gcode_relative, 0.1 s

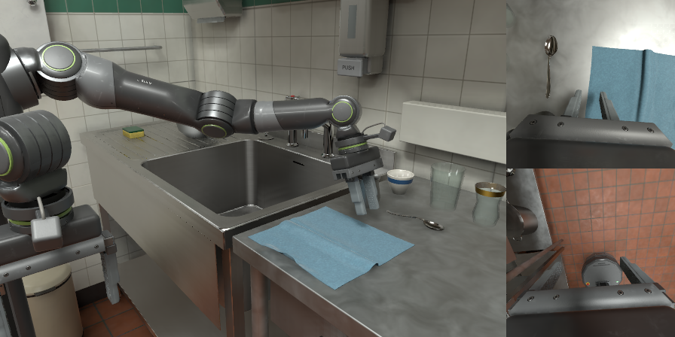R 592 94 992, 0 0 -100, 0 -100 0, 110. L 568 703 947, 35 1 -94, 3 -100 0, 34. Camera 1058 48 1307, -77 55 -32, 59 80 -3

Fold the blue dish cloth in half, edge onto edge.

T2 G91 G1 X0.0 Y0.0 Z0.0 A0.2 B0.1 C-0.4 S33.6
